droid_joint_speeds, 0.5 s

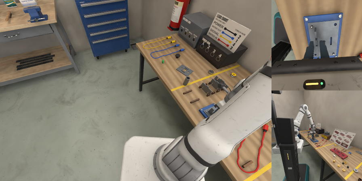R joints 47 23 129 0 28 -73, 334 -293 80, 0 0 -100, 45 -89 0, 16. Torso joints 490. Base. Head 4 54. Camera -2 154 712, 59 4 -81, 6 -100 0

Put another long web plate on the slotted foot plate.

[-0.04, -0.25, -0.24, 0.00, 0.49, 0.04, 0.77, 0.000, 0.000, 0.000, 0.000, 0.00, 0.00]
